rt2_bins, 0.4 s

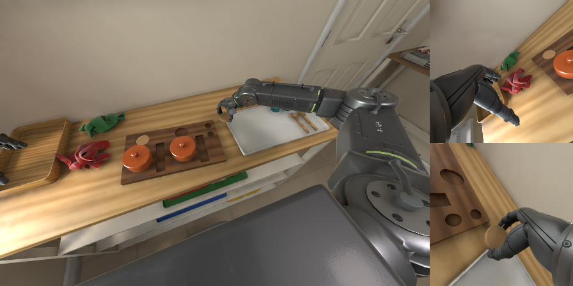R 562 -237 932, 1 1 -100, 93 38 1, 53, tips 12 5 105, 20 71 105, 5 72 105, -8 35 49, -18 34 45. L 432 370 1111, 0 0 -100, -100 0 0, 81, tips 13 10 103, 18 -89 104, 3 -90 105, -11 -90 102, -24 -88 86. Base. Head -20 55. Camera 121 -24 1412, 54 -20 -82, -34 -94 0

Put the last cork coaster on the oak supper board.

0 141 192 125 128 128 128 133 128 128 128 128 128 128 128 128 128 128 128 128 128 128 128 128 128 128 128 128 128 0 128 128 128 128 128 128 128 128 128 128 128 128 128 128 128 128 128 128 128 128
